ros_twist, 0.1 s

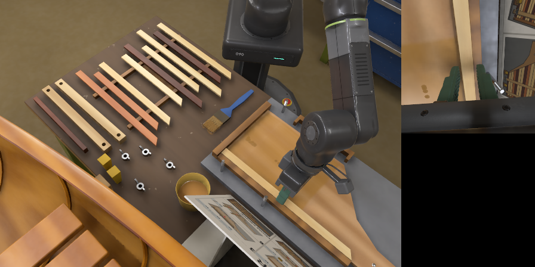R 689 67 56, 18 -13 -97, 79 -57 22, 24. Base. Camera 1040 -97 846, -52 -6 -85, -14 99 2

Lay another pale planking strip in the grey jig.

twist: {linear: {x: -0.011, y: -0.016, z: 0.041}, angular: {x: 0.00, y: 0.00, z: 0.00}}
gripper: {position: 0.024}
cmd_vel: {linear: {x: 0.000, y: 0.000}, angular: {z: 0.00}}
